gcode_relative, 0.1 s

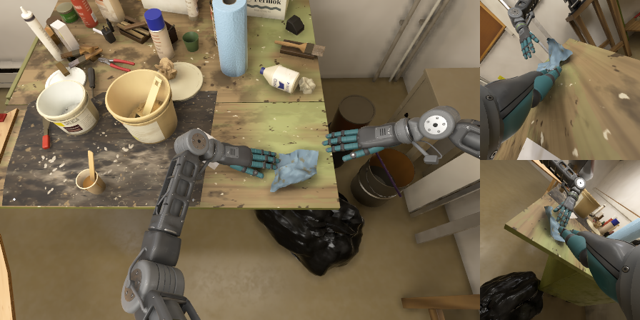R 592 -86 840, 10 8 -99, 12 99 9, 29, tips 55 104 75, 27 143 97, 4 153 102, -17 145 97. L 580 249 768, 12 -19 -98, -1 98 -19, 29, tips 56 -104 74, 27 -143 97, 4 -153 102, -18 -143 100. Base. Camera 193 232 1587, 46 4 -89, 1 -100 -4

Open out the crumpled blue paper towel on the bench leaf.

T1 G91 G1 X-4.0 Y0.7 Z2.1 A-0.5 B0.2 C-1.5 S29.4
T2 G91 G1 X0.0 Y-2.0 Z5.5 A0.0 B0.0 C0.0 S13.7
